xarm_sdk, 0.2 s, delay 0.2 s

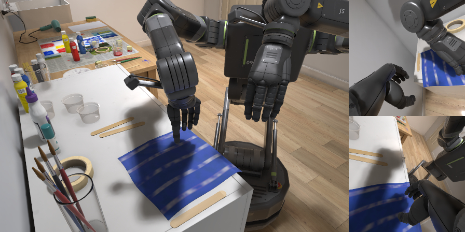R 550 -226 63, 15 3 -99, -98 -11 -15, 51, tips 15 14 125, 21 80 126, 4 80 125, -12 80 122, -27 82 109. L 552 -44 169, -1 0 -100, -98 20 1, 49, tips 15 -17 124, 21 -80 126, 4 -81 125, -12 -81 122, -28 -83 109. Camera 1052 -94 482, -79 -22 -58, -25 97 -4
right.set_servo_cartesian([549.6, -225.5, 63.3, -171.2, 0.9, -83.6])
right.set_gripper_position(450)
right.move_thumb(14.9, 14.0, 124.7)
right.move_index(21.1, 79.8, 125.7)
right.move_middle(4.0, 79.8, 125.4)
right.move_ring(-12.5, 80.2, 121.8)
right.move_little(-27.5, 82.0, 109.4)
left.set_servo_cartesian([552.2, -44.0, 168.8, 179.2, 0.1, -101.8])
left.set_gripper_position(432)
left.move_thumb(15.2, -16.7, 124.3)
left.move_index(20.9, -79.9, 125.6)
left.move_middle(4.1, -81.1, 125.4)
left.move_ring(-12.4, -80.6, 121.6)
left.move_little(-27.6, -83.0, 109.0)

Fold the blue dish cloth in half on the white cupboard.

right.set_servo_cartesian([541.3, -260.1, 61.6, -172.8, 1.9, -105.5])
right.set_gripper_position(451)
right.move_thumb(14.8, 14.0, 124.8)
right.move_index(21.1, 79.6, 125.7)
right.move_middle(4.1, 80.2, 125.3)
right.move_ring(-12.4, 80.7, 121.8)
right.move_little(-27.4, 82.2, 109.4)
left.set_servo_cartesian([622.1, -103.8, 133.2, 180.0, -0.1, -114.7])
left.set_gripper_position(451)
left.move_thumb(15.2, -13.6, 124.1)
left.move_index(20.9, -79.6, 125.6)
left.move_middle(4.1, -79.8, 125.4)
left.move_ring(-12.4, -80.3, 121.6)
left.move_little(-27.7, -82.1, 108.9)
